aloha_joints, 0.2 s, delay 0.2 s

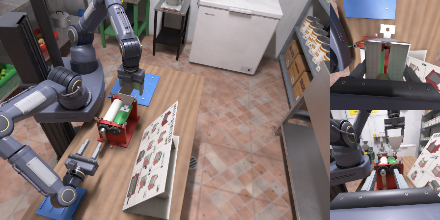R joints -63 -61 -121 86 5 105 50, 190 -445 161, 32 95 0, 95 -32 0, 45. L joints -45 53 19 75 -26 73 -40, 346 -196 235, 0 0 -100, 93 -36 0, 83. Torso joints 548. Base. Camera 377 -960 933, 12 67 -73, 99 -9 8
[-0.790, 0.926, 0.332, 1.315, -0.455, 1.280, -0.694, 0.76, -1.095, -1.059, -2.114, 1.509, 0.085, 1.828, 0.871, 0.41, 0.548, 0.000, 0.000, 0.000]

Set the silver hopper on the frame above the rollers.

[-0.887, 0.947, 0.335, 1.330, -0.436, 1.261, -0.560, 0.70, -1.095, -1.059, -2.115, 1.509, 0.085, 1.828, 0.871, 0.41, 0.549, 0.000, 0.000, 0.000]
